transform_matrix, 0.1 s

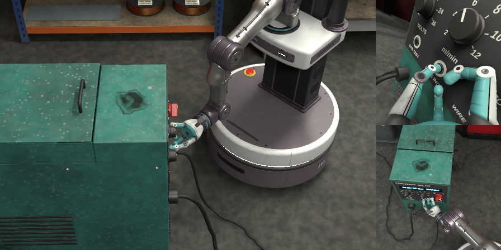R 592 15 485, 100 3 0, 3 -100 -1, 9, tips 0 -1 124, 14 8 91, -14 8 91. Camera 1462 884 1888, -51 -46 -73, -69 73 1
matrix: 0.004 0.026 1.000 0.592 -0.010 -1.000 0.026 0.015 1.000 -0.010 -0.004 0.485; gripper: 0.009; thumb: 0.000 -0.001 0.124; index: 0.014 0.008 0.091; middle: -0.014 0.008 0.091

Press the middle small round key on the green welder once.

matrix: 0.008 0.035 0.999 0.588 -0.012 -0.999 0.035 0.021 1.000 -0.012 -0.008 0.486; gripper: 0.008; thumb: 0.000 0.000 0.123
